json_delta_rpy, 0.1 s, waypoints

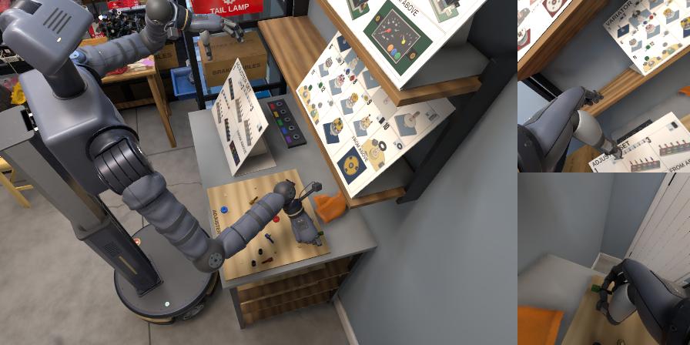R 505 -499 46, 40 -15 -90, -34 -94 0, 0, tips 18 36 106, 19 54 107, 6 44 65, -10 41 58, -21 41 53. L 510 45 492, 38 -15 -91, -85 34 -41, 96, tips 15 12 123, 21 -106 124, 4 -106 125, -13 -107 122, -28 -104 102. Base. Camera 74 -769 1082, 33 48 -81, 82 -57 -1

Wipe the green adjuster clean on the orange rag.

{"right": {"position": {"x": 72.1, "y": 41.6, "z": 2.0}, "rotation": {"roll": 1.0, "pitch": 2.4, "yaw": 8.7}, "grip": 0.01, "thumb": {"thumb_x": 0.7, "thumb_y": 3.7, "thumb_z": -1.8}, "index": {"index_x": 0.3, "index_y": -2.9, "index_z": -1.5}, "middle": {"middle_x": -0.1, "middle_y": -1.0, "middle_z": 1.2}, "ring": {"ring_x": -0.2, "ring_y": 0.2, "ring_z": -0.3}, "little": {"little_x": 0.7, "little_y": -1.0, "little_z": 0.7}}, "left": {"position": {"x": 0.6, "y": 0.2, "z": -0.3}, "rotation": {"roll": 0.1, "pitch": 0.4, "yaw": 0.2}}}
